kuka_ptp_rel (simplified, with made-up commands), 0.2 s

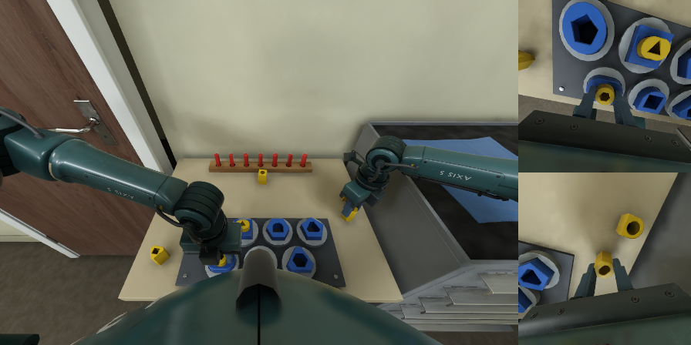R joints 77 58 -95 109 -101 78 23, 420 -265 43, 0 0 -100, 48 -87 0, 30. L joints 91 31 -113 131 -105 72 102, 282 90 53, -1 -1 -100, 0 -100 1, 32. Torso joints 385. Base. Head 0 46. Camera 110 0 514, 70 0 -72, 0 -100 0

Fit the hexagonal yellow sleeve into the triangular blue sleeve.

R: GRIP(0.0)
L: GRIP(42.6)
